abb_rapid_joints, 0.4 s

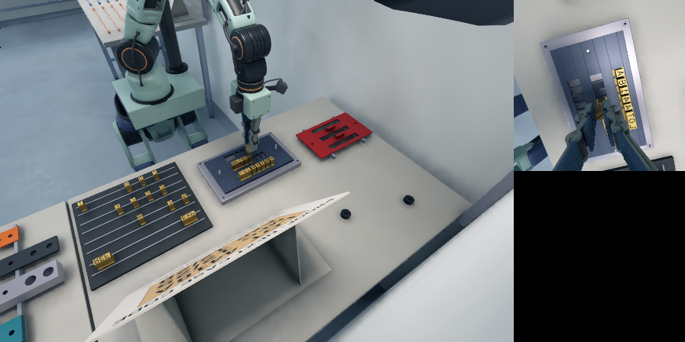R joints -59 24 -46 111 21 54 93, 440 154 88, 0 -1 -100, 100 0 0, 13. Torso joints 312. Base. Camera 920 -140 618, -54 36 -76, 54 84 1
MoveAbsJ [-58.9,24.1,-46.2,110.7,20.6,54.0,92.8], vmax, fine, tool0;
g_MoveTo 13.4;
Set_torso [312.4];
Set_base [0.0,0.0,0.0];

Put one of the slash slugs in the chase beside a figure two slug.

MoveAbsJ [-58.7,25.8,-45.0,109.5,22.0,53.5,93.2], vmax, fine, tool0;
g_MoveTo 10.7;
